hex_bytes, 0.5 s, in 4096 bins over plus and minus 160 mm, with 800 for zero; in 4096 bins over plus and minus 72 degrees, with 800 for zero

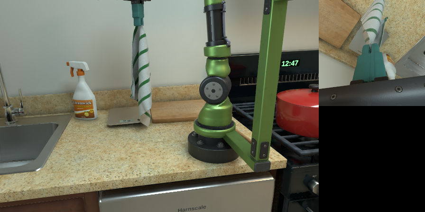R -74 -23 917, 0 100 0, -59 0 -80, 2. Camera 394, -1 31 95, 100 4 0

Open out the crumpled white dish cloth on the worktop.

800800800800800800F7A
